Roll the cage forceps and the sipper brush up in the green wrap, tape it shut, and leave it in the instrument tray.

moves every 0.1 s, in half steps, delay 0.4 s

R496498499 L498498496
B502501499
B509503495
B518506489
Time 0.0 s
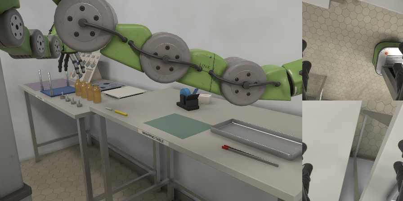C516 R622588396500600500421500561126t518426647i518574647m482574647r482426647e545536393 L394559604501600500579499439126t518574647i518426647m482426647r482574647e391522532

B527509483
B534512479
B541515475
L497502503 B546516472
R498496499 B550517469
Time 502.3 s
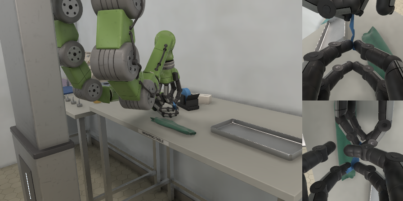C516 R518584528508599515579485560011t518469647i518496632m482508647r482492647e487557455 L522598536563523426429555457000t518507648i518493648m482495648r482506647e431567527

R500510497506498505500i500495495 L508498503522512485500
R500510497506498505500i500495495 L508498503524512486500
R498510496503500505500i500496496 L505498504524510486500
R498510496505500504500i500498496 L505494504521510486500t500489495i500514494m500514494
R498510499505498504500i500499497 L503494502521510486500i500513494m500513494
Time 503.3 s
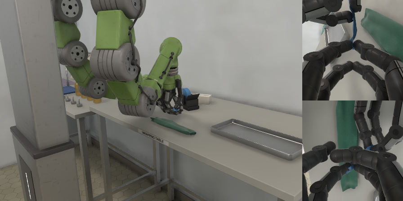C516 R518590528500597522579486560000t518469647i518482619m482509647r482492647e487562451 L526598539557535426444582496000t518507648i518493648m482495648r482507647e436566531

R500510497503498502500i500500499 L500502497511508493500
R497510498503498502500 L501500498511508493500
R498512499503500502500 L501500498511508493500
R500512497503500502500 L501502498511508493500
R500512497503500502500 L502504497512508491500
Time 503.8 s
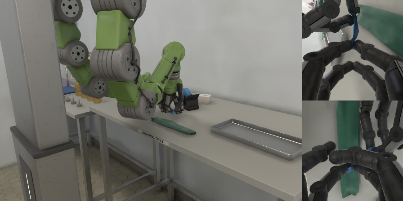C516 R518593528497597526579487560000t518469647i518482616m482508647r482492647e486563449 L526598539555540427452587512000t519507648i518493648m482495648r482507647e437566532

R498512496505500504500 L500504497512508491500
R498512496 L500504497512508491500
R498512496503500502500 L500504497511508493500
R498510499504498501500 L502504497511508493500
R498510499503498502500 L502502497511508493500
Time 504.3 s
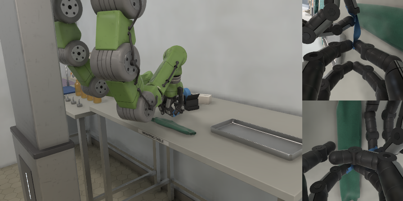C516 R518597528494596528579487560000t518469647i518482615m482508647r482491647e486565447 L527599539552544427461589525000t519507648i518493648m482495648r482507647e438565532

R500510497503500502500 L501502498511506493500
hold
hold
hold
hold
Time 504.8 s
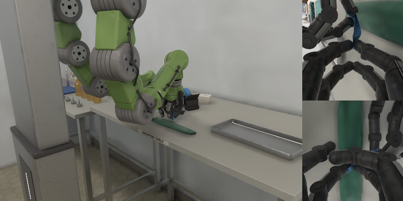C516 R518599528492595531578487561000t518469647i518482615m482509647r482491647e485566446 L527601539550547427468588534000t519507648i518493648m482495648r482507647e439565533

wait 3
L498498499500502500500
R498502499499500504500 L500502500498504499500
R500506500499500507500 L501504498500504497500
R503506500499500507500 L501506498500504497500
R501506498498500506500 L500506500501504498500
R501506498498500506500 L500506500501504498500
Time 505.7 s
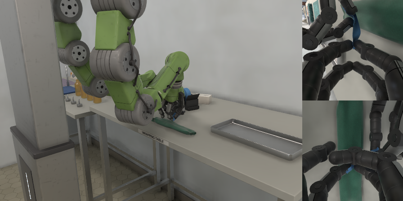C516 R518600528491594532579487560000t518469647i518482615m482509647r482491647e485566445 L528601539550548428470588537000t519507648i518493648m482495648r482507647e439565532

R500506500498500509500 L498504499501504498500
R500506500498500509500 L500504497500504497500
R500506500499498507500 L501504498500504497500
R500506500498498506500 L501504498501504498500
R500506500498500506500 L498502499501504498500
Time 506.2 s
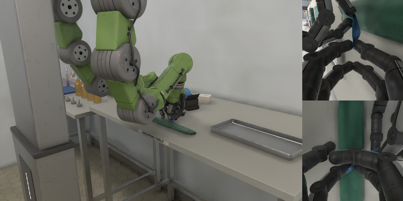C516 R518601528486594531579492560000t518469647i518482615m482509647r482491647e486566447 L528603539548547426473588538000t519507648i518493648m482495648r482507647e441564534

R501506498499500507500 L498502499500504497500
R500506497499500507500 L498504499500504497500
R498504499
L500502500500502500500
R497504498 L498502499500502500500
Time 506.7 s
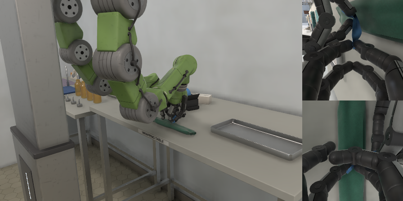C516 R518603528480593529579498561000t518469647i518482615m482509647r482491647e488565449 L528604539546546424476589540000t519507648i518493648m482495648r482507647e442564535

R497504498 L500502497
R498504499 L500502497
R498504499 L500502497501500498500
R500504497 L498502499501502498500
R500504497 L500502497
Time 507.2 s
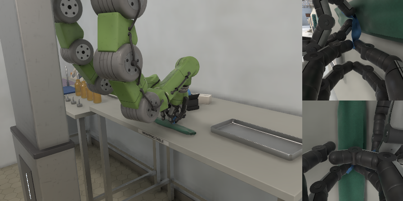C516 R518604528477593529579501561000t518469647i518482615m482509647r482491647e489565449 L528605539545545423478589540000t519507648i518493648m482495648r482507647e443563536

R500504497 L500502497
R498504499 L500502497501500498500
R497504498
R497506498 L498500499501502498500
R498498499 L498498499500500500500i500513494
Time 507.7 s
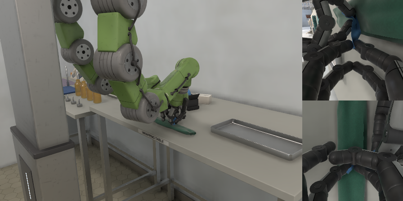C516 R518605528477593529579501561000t518469647i518482615m482509647r482491647e489565449 L528606538544545423479589540000t519507648i518493648m482495648r482507647e444563536

hold
hold
R498500499
hold
hold
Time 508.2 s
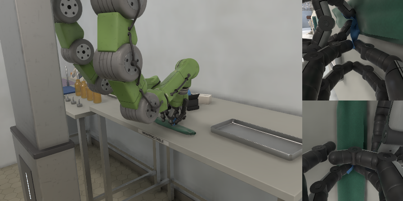C516 R518606528477593529579500561000t518469647i518482615m482509646r482492647e489566449 L528606538545545423480589541000t519507648i518493648m482495648r482507647e444563536

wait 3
R497498498
R497496498501500498500 L498496499499500502500
R497494498 L497494500498500503500
R498494496501500498500 L497494500496498505500
R498494496501500498500 L497496500496498505500
R498496496 L497496500498498503500
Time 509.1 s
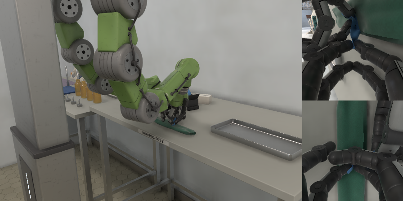C516 R518606528477593529579501561000t518469647i518482615m482508646r482492647e489566449 L528606538545545423480589541000t519507648i518493648m482495648r482507647e443563536

R497498498 L497496500
R495498496 L497498498
L495500496499500502500
R494500495
R494500495 L494498498
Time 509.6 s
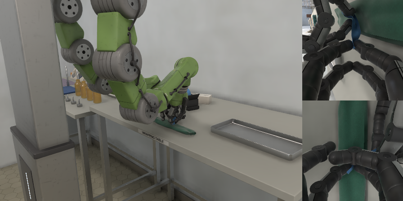C516 R518605528478593530579499561000t518469647i518482615m482509647r482492647e488566448 L528606538544545422476589538000t519507648i518493648m482495648r482507647e444563537

R494498495 L495498496
R492498494 L494498495i500514494r500487494
R492498494 L492498494i500513494r500488495
R492500494 L492498494
R494498495 L494496495502498501500
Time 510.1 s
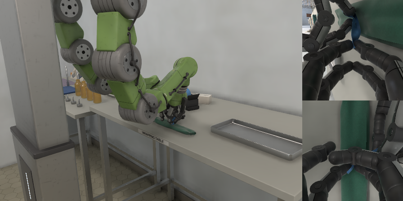C516 R517604527478593530579499561000t518469647i518482615m482509647r482492647e487566448 L527606538544545422476589537000t519507648i518493648m482495648r482507647e443563536

R494498495 L494498495
R494498495 L492498494499500502500
hold
R497500498
hold
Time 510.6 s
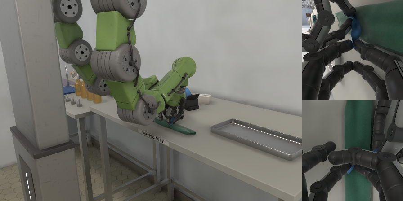C516 R516604526478593530579499561000t518469647i518482615m482509647r482492647e486566446 L526605537544545422475589538000t519507648i518493648m482495648r482507647e441564535

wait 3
R501498498
R503498500 L501496498
R506496502 L503494500502498501500
R506496502501500498500 L504494501
R504498501 L504498501
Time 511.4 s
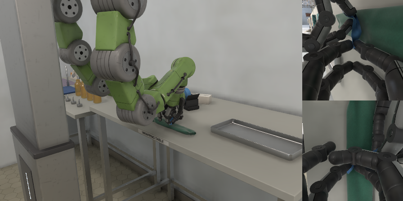C516 R515604526478593530579499561000t518469647i518482615m482509647r482492647e486566446 L525605536544545422474589537000t519507648i518493648m482495648r482507648e441564534

R504498501 L504500501
R503498502 L502500501502500501500
R503498502 L502498501
R503500502 L502498501502500501500
R504500501 L503500502502500501500
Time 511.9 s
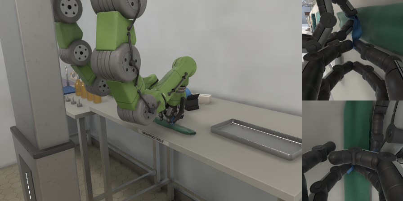C516 R516604526478593530579498561000t518469647i518482615m482509647r482492647e487566447 L526605537544546423473589537000t519507648i518493648m482495648r482507648e441564535

R504502501
L502500501502500501500
R502502501 L503500502
R503504502 L503500502503500500500
R503504502 L503502502
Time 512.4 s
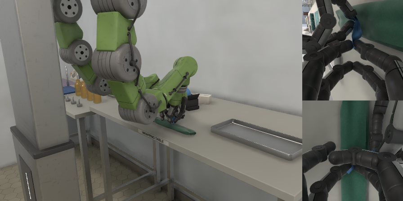C516 R518604527478593530579498561000t518469647i518482615m482509647r482492647e487566448 L527605538544547423473588538000t519507648i518493648m482495648r482507648e442564535

R503504502 L503504502503498502500
hold
R500502500
R498500499
hold
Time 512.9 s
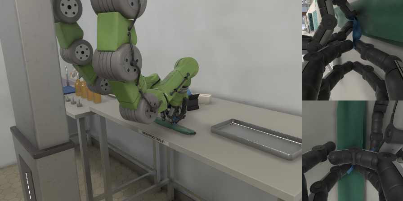C516 R519605528479593530579498561000t518469647i518482615m482509647r482492647e488566448 L528606539544548424472587540000t519507648i518493648m482495648r482507648e443563536

hold
hold
hold
R498500499
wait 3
Rm500495498r500505498
hold
Rm500495498
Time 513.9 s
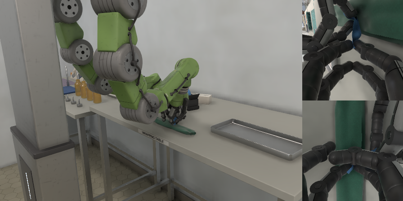C516 R519605529479593531579498561000t518469647i518482615m482508646r482492647e488566449 L528606539544549425471587540000t519507648i518493648m482495648r482507648e443563536

Rr500504498
hold
hold
Rm500495498
Rr500505498
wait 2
Lt500491496i500511495m500511495r500490495
L500500500t500496497i500505497m500503497r500496497
L500502500t500502498i500497498m500496498r500503498
Lt500504498i500495499m500493499r500505499
Lt500505499i500494500
L500500500i500494501r500503501
hold
Lt499500500i500495501
hold
L500498500
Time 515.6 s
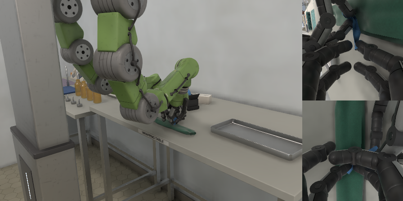C516 R519605529479593531579498561000t518469647i518482615m482508646r482492646e488566449 L529607539544549425471587540004t519511646i518491646m482490647r482511646e444563536

Lt500499501i500496501
L500498500
L500500500
L502498501
L502498501
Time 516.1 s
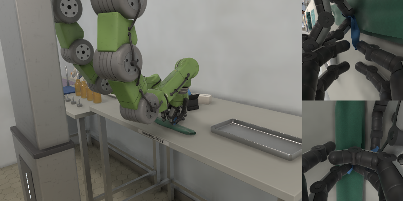C516 R519605529479593531579498561000t518469647i518482615m482508646r482492646e488566448 L529607539544549425471587540008t518512646i518488646m482488647r482512647e444563536

hold
L499500502i500499501
Lt500501499
L500498503i500501500
L502498501i500503499
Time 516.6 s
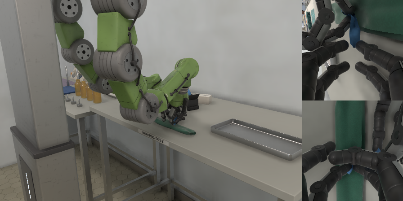C516 R519605529479593531579498561000t518469647i518482615m482508646r482492646e488566449 L529607540544549425471587540009t518511647i518486647m482488647r482512647e445562537

L502498501
L502500501
hold
L499498502
hold
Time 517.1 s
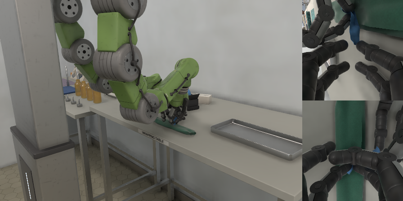C516 R519605529479593531579498561000t518469647i518482615m482508646r482492646e488566449 L530607541544549425471587540010t518512646i518486647m482488647r482512647e445562538

hold
hold
L502496504498498503500
L503494510495496506500
L502492514495496509500
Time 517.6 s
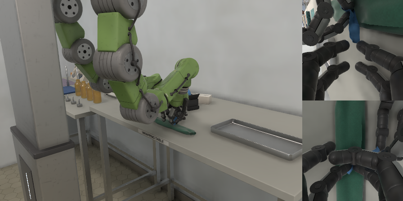C516 R519605529479593531579498561000t518469647i518482615m482508646r482492646e488566449 L530607541544549425471587540009t518512646i518488647m482488647r482512647e445562538

L497494513495494509500
L496494512495494509500
L491494511494494511500
L491492511489490517500
L490492510484484523500
L491492508483482525500
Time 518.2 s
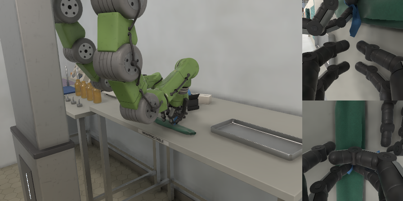C516 R519606529478593530579498561000t518469647i518482615m482508646r482492646e488566449 L530606544543549425464586535009t518512646i518488647m482488647r482512647e447561540

L489492507483482525500
L488492506482482526500
L487492507482482526500
L487492507483482525500
L484494508483482525500
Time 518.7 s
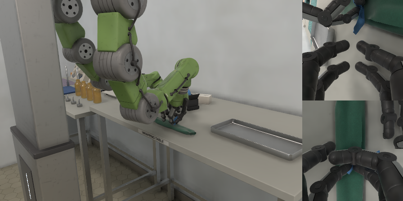C516 R519605529479593531579498561000t518469647i518482615m482508646r482492646e488566449 L528604547544548424448582523009t518512646i518488647m482488647r482512647e446560541

L482492506482482526500
L482492504480482525500
L482490504483482525500
L479492504483482525500
L478490505483482525500
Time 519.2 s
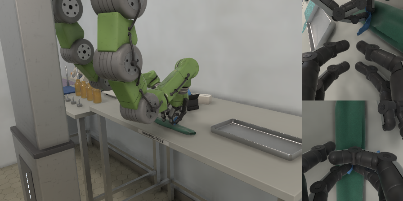C516 R519605529478593531579498561000t518469647i518482615m482508646r482492646e488566449 L525602549545547424427568498009t518512646i518488647m482488647r482512647e444560541

L476492504480482525500
L478492503480484525500
L476492501482484526500
L474492500482482526500
L473490502483482525500
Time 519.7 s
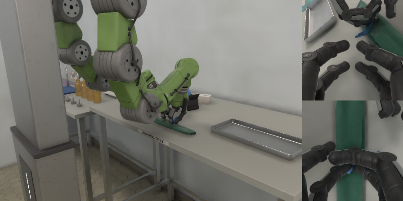C516 R519605529478593531579498561000t518469647i518482615m482508646r482492646e488566449 L520601551547545424416550478009t518512646i518488647m482488647r482512647e441561540

L470490502483482525500
L467490500482482526500
L467490497482482526500
L468488498483484525500
L481490498489490514500
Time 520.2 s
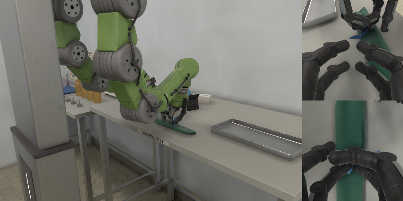C516 R519606529478593530579498561000t518469647i518482615m482508646r482492646e488566449 L514598552549544425413525458009t518512646i518488647m482488647r482512647e437561538

L491496498
hold
hold
hold
hold
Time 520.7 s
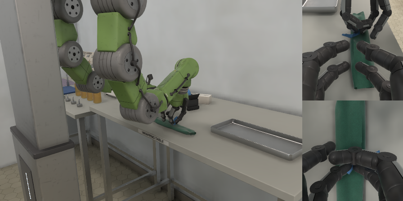C516 R519605529479593531579498561000t518469647i518482615m482508646r482492646e488566449 L507596552551544426418500443009t518512646i518488647m482488647r482512647e432561534

R498498499498500499500
R497500500492500497500
R496500502488500496500
R496502502487500494500
R496502502485500493500
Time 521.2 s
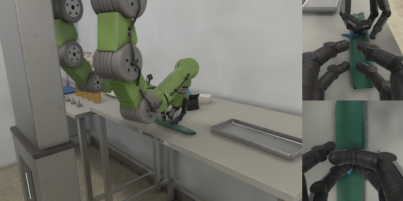C516 R519605529479593530579498561000t518469647i518482615m482508646r482492646e488566449 L507596552551543426417500444009t518512646i518488647m482488647r482512647e432561535

R497502500485500493500
R497502500487500494500
R497502500487500494500t500501500
R497502500488500496500m500495498
R498504499
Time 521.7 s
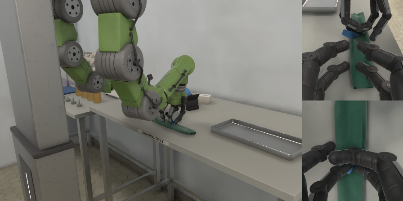C516 R519606529483596520579501561000t518469647i518482615m482507646r482492646e489565452 L507596552551544426417500444009t518512646i518488647m482488647r482512647e432561535

hold
R500504497
hold
R498506496m500495498
R498508496500500500500
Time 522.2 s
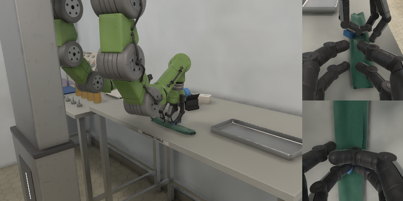C516 R518607529486598511579504561000t518470647i518482615m482507646r482492646e490563456 L507596552551543426417500444009t518512646i518488647m482488647r482512647e432561535

R500498497r500505497
R500498497m500495497
Rt500500499
Rr500506497
Rt500501499m500494497r500507497
hold
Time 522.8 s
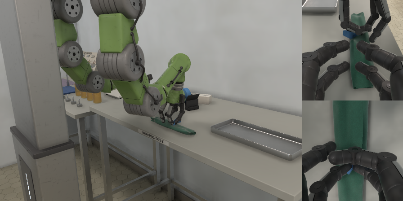C516 R518607529487598511579504561000t518470647i518482615m482507646r482492646e490563456 L507596552551543426417500444009t518512646i518488647m482488647r482512647e432561535

Rt500502499
R500496497t500503498
R500492497503500502500
R498490496t500502499
R499492494506498502500t500502499
R499494494t500502499
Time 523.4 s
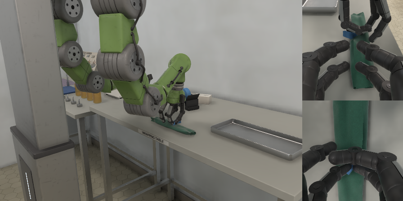C516 R518607529486598511579504561000t518471645i518482615m482507645r482492645e490563456 L507596552551543426417500444009t518512646i518488647m482488647r482512647e432561535

R498496496505500504500t500501499
R498496496t500501499
R498498496t500501499
R497498495503500500500t500501499
R495498496t500501499
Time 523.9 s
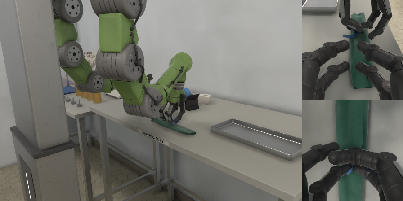C516 R518605529485598514579503562000t518475643i518482615m482507645r482492645e490563455 L507596552551543426417500444009t518512646i518488647m482488647r482512647e432561535

R495498493t500501499
R495498493502500501500t500501499
R495498493t500501499
R497498495503500500500t500501499
R497498495t500501499
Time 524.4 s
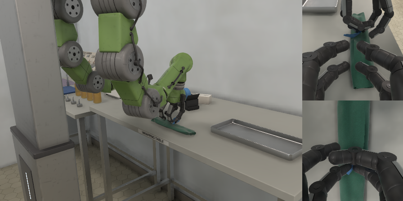C516 R518605528484597516579503561000t518476642i518482615m482507645r482492645e490564454 L507596552551543426417500444009t518512646i518488647m482488647r482512647e432561535

R495498493502500501500t500501499
R492498494502500501500t500501499
R492500494
R494500495
hold
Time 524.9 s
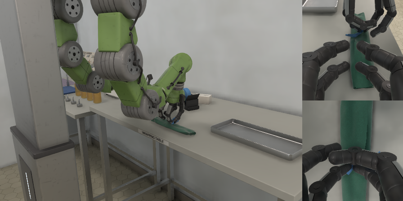C516 R517605527484597518579502561000t518478640i518482615m482507645r482492645e489564452 L507596552551543426417500444009t518512646i518488647m482488647r482512647e432561535

hold
hold
hold
R498500499
R498502499497500500500
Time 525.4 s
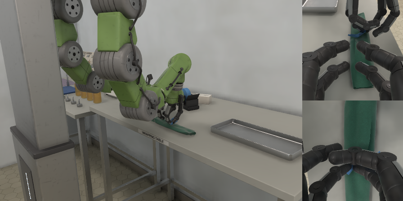C516 R516605526483597518579502561000t518479639i518482615m482507645r482492645e488564451 L507596552551543426417500444009t518512646i518488647m482488647r482512647e432561535

R500504497496500502500
R501504498496500502500
R500506500494500501500
R500506500
R498504499497500500500
R498504499497500500500
R498502499497500500500
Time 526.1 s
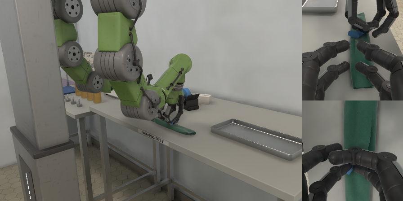C516 R516606526482597516579505561000t518479639i518482615m482507645r482492645e489564452 L507596552551544426417500444009t518512646i518488647m482488647r482512647e432561535

hold
hold
hold
R498500499
R498502499
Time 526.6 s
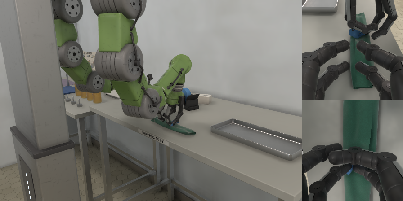C516 R516607527482597513579507561000t518479639i518482615m482507645r482492645e489564453 L507596552551544426417500444009t518512646i518488647m482488647r482512647e432561535

hold
R498502499
R498502499
hold
hold
R498502499
hold
R498504499
hold
R500502497
hold
hold
R498502499
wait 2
Rt500492501m500500501r500495500
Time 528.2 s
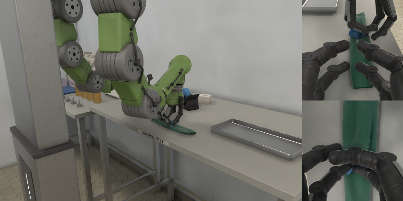C516 R516607527482598513579507561000t518479639i518482615m482507645r482492645e489564454 L507596552551543426417500444009t518512646i518488647m482488647r482512647e432561535

Rr500496500
Rt500493501r500492503
Rr500492502
Rm500502502r500492502
Rt500499500m500503502r500492502
Rr500492502
Rr500492502
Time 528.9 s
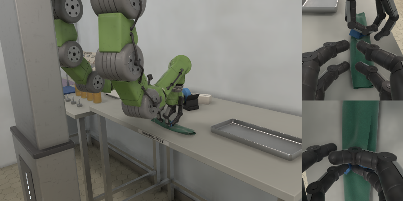C516 R515608527482598513579507561000t518471640i518482615m482505645r482486647e489564454 L507596552551543426417500444009t518512646i518488647m482488647r482512647e432561535

Rr500492502
Rr500492501
Rr500493501
Rr500494500
Rr500494500
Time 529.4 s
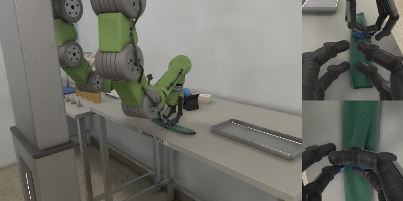C516 R515607527482598513579507561000t518470640i518482615m482505645r482477649e489564454 L507596552551544426417500444009t518512646i518488647m482488647r482512647e432561535

Rr500494500
Rr500494500
Rr500494500
Rr500494499
Rr500495499
